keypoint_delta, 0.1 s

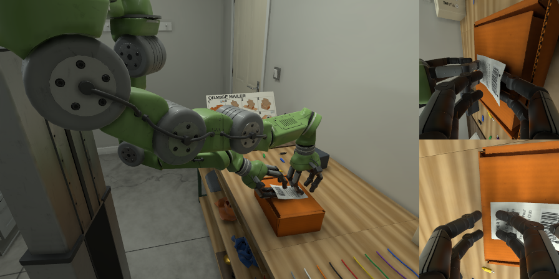R 330 507 683, 13 99 2, -98 14 -16, 21, tips 19 -19 147, 18 19 147, -18 19 147, -18 -18 147. L 232 494 669, 80 58 13, -58 81 -10, 24, tips 18 23 146, 18 -18 147, -18 -18 146, -18 22 146. Base. Camera 1464, -1 42 91, 100 2 0

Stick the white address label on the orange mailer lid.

R499507499504499501494501500t500500500i500505502m500503501r500500500 L499499500497505499502497500t500500499i500504499m500503499r500500499 B500500500
